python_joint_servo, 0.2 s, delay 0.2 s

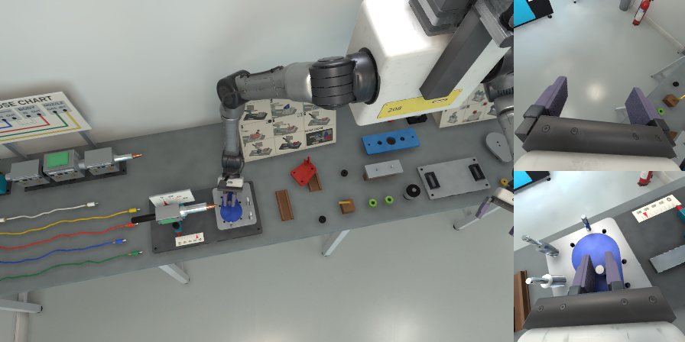R joints -47 33 -8 66 -131 -35 1, 41 -531 85, 78 -24 -58, -29 -96 1, 20. L joints -22 34 1 118 67 -46 132, 372 277 319, 59 -58 -56, -73 -69 -5, 94. Torso joints 716. Base. Camera 538 -514 1411, -42 8 -91, 21 98 -1
right.servo_j([-0.827, 0.582, -0.143, 1.158, -2.295, -0.617, 0.020])
right.gripper.move(0.020)
left.servo_j([-0.391, 0.590, 0.015, 2.057, 1.165, -0.797, 2.299])
left.gripper.move(0.094)
torso.move(0.716)
base.move(0.000, 0.000, 0.000)

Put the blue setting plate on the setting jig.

right.servo_j([-0.832, 0.578, -0.134, 1.166, -2.292, -0.614, 0.009])
right.gripper.move(0.032)
left.servo_j([-0.392, 0.590, 0.016, 2.058, 1.165, -0.797, 2.300])
